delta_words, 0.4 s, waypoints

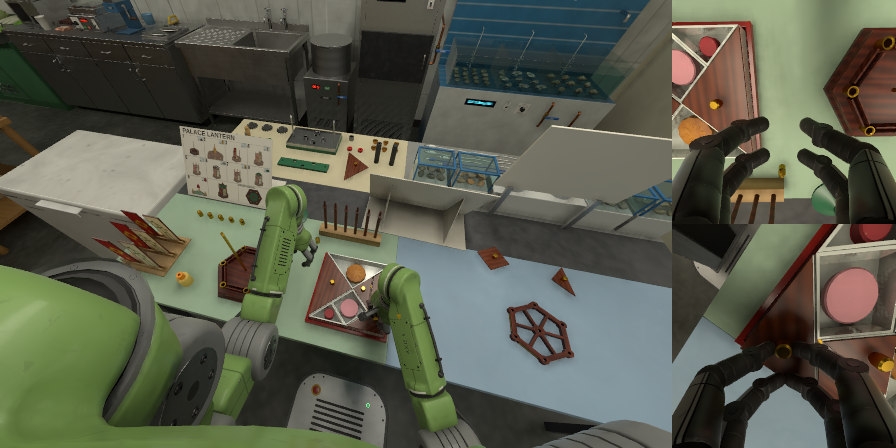R 138 750 218, -1 100 1, -46 -1 89, 14, tips 19 -15 146, 18 14 146, -18 8 146, -18 -6 146. L -117 662 376, 0 100 -1, -96 0 27, 30, tips 19 23 147, 18 -23 147, -18 -23 146, -18 23 146. Base. Camera 1660, 0 79 61, 100 0 0

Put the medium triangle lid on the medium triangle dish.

R down 1 tipaway 0 open 20t500489500i500510500m500515500r500484500 L right 0 tipaway 0i500500500m500500500r500500500
